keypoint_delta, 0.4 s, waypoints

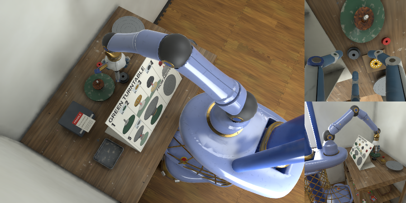R -116 1128 516, 0 100 0, -14 0 99, 71, tips 0 -43 147, 38 22 147, -37 22 147. Base. Camera 1231, 4 95 31, 100 -4 0

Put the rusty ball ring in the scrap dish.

R407486457494500503509500495t500500500i500500500m501500500
